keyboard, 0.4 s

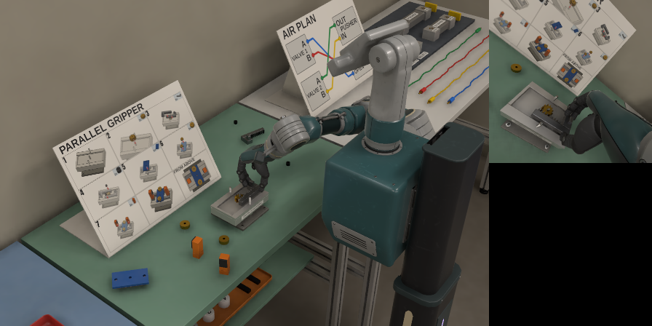R 20 1095 1422, 0 100 -1, -77 1 63, 30, tips 15 23 124, 24 68 126, 7 68 125, -11 43 56, -22 41 51. Base. Camera 1162, 0 59 81, 100 0 0

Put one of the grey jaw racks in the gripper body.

> f6 x15
